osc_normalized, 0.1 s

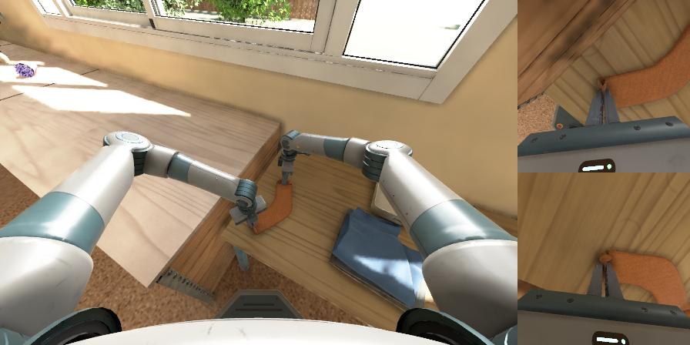R 687 -132 16, -7 1 -100, -99 11 7, 7. L 453 30 15, 4 -6 -100, 47 -88 7, 5. Base. Head 0 49. Camera 133 0 728, 66 0 -75, 0 -100 0

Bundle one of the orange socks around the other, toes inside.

[0.003, -0.001, 0.006, 0.008, 0.035, 0.000, 0.93, 0.007, -0.013, 0.037, 0.023, 0.010, 0.000, 0.95, 0.000, 0.000, 0.000, 0.000, 0.000]
